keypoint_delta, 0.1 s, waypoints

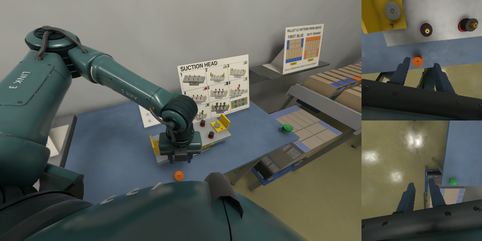R 480 177 165, 0 100 0, -58 0 82, 29. L -2 379 187, 0 100 1, 100 0 5, 48. Base. Head 15 46. Camera 1339, 0 72 69, 100 0 0

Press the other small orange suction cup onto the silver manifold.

R500500500 L495537474501499499501500499 B500501500 E503499
